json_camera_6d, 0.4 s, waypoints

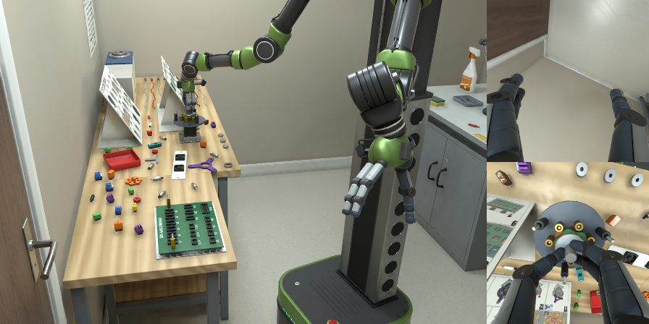R -245 -237 2130, -1 90 43, 44 39 -81, 4, tips 0 -10 145, 12 11 146, -12 10 146. L 260 94 893, -16 99 -3, 87 15 47, 126, tips 0 75 145, 12 -74 147, -12 -74 147. Base. Camera 1654, 1 -90 -43
{"right": {"position": [-0.245, -0.237, 2.130], "rotation": [0.899, -0.182, 0.397, 0.437, 0.390, -0.811], "gripper": 0.004, "thumb": [0.000, -0.010, 0.145], "index": [0.012, 0.011, 0.146], "middle": [-0.012, 0.010, 0.146]}, "left": {"position": [0.260, 0.094, 0.893], "rotation": [-0.464, -0.047, 0.885, 0.872, 0.153, 0.465], "gripper": 0.126, "thumb": [0.000, 0.075, 0.145], "index": [0.012, -0.074, 0.147], "middle": [-0.012, -0.074, 0.147]}, "base": [0.000, 0.000, 0.000]}

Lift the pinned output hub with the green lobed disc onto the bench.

{"right": {"position": [-0.244, -0.241, 2.128], "rotation": [0.899, -0.182, 0.397, 0.437, 0.390, -0.811], "gripper": 0.001, "thumb": [0.000, -0.009, 0.145], "index": [0.012, 0.009, 0.145], "middle": [-0.012, 0.009, 0.146]}, "left": {"position": [0.260, 0.094, 0.892], "rotation": [-0.464, -0.047, 0.885, 0.872, 0.154, 0.465], "gripper": 0.126, "thumb": [0.000, 0.075, 0.145], "index": [0.012, -0.074, 0.147], "middle": [-0.012, -0.074, 0.147]}, "base": [0.000, -0.001, 0.000]}
